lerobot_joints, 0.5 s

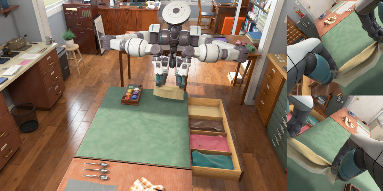R joints 133 47 -92 121 61 -77 71, 717 -85 978, 3 0 -100, 99 12 3, 0, tips 22 53 151, 25 71 154, 6 66 152. L joints 126 46 -83 122 58 -83 71, 713 82 978, 4 0 -100, -99 10 -4, 0, tips 20 -54 151, 25 -70 154, 5 -65 153. Torso joints 326. Base. Camera 2215 17 1849, -83 -12 -55, -15 99 0
{"right_j1.pos": 132.9, "right_j2.pos": 46.5, "right_j3.pos": -91.6, "right_j4.pos": 120.9, "right_j5.pos": 61.1, "right_j6.pos": -77.4, "right_j7.pos": 71.4, "right_grip.pos": 0, "right_thumb_x.pos": 22.1, "right_thumb_y.pos": 52.8, "right_thumb_z.pos": 150.7, "right_index_x.pos": 25.2, "right_index_y.pos": 70.9, "right_index_z.pos": 154.1, "right_middle_x.pos": 6.3, "right_middle_y.pos": 65.6, "right_middle_z.pos": 152.0, "left_j1.pos": 125.8, "left_j2.pos": 46.0, "left_j3.pos": -83.4, "left_j4.pos": 121.7, "left_j5.pos": 58.3, "left_j6.pos": -82.9, "left_j7.pos": 70.7, "left_grip.pos": 0, "left_thumb_x.pos": 19.5, "left_thumb_y.pos": -53.8, "left_thumb_z.pos": 150.8, "left_index_x.pos": 25.1, "left_index_y.pos": -69.9, "left_index_z.pos": 154.0, "left_middle_x.pos": 5.1, "left_middle_y.pos": -65.3, "left_middle_z.pos": 153.1, "t1.pos": 326.4, "forward.pos": 0.0, "left.pos": 0.0, "turn_left.pos": 0.0}

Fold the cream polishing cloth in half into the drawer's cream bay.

{"right_j1.pos": 133.0, "right_j2.pos": 46.6, "right_j3.pos": -91.6, "right_j4.pos": 121.0, "right_j5.pos": 61.1, "right_j6.pos": -77.5, "right_j7.pos": 71.4, "right_grip.pos": 0, "right_thumb_x.pos": 25.7, "right_thumb_y.pos": 81.8, "right_thumb_z.pos": 136.5, "right_index_x.pos": 29.3, "right_index_y.pos": 45.7, "right_index_z.pos": 143.1, "right_middle_x.pos": 6.6, "right_middle_y.pos": 58.9, "right_middle_z.pos": 148.1, "left_j1.pos": 125.9, "left_j2.pos": 46.0, "left_j3.pos": -83.4, "left_j4.pos": 121.8, "left_j5.pos": 58.3, "left_j6.pos": -83.0, "left_j7.pos": 70.7, "left_grip.pos": 0, "left_thumb_x.pos": 25.5, "left_thumb_y.pos": -84.0, "left_thumb_z.pos": 135.7, "left_index_x.pos": 28.9, "left_index_y.pos": -46.3, "left_index_z.pos": 143.8, "left_middle_x.pos": 6.3, "left_middle_y.pos": -55.8, "left_middle_z.pos": 148.1, "t1.pos": 326.5, "forward.pos": -0.9, "left.pos": 0.0, "turn_left.pos": 0.0}
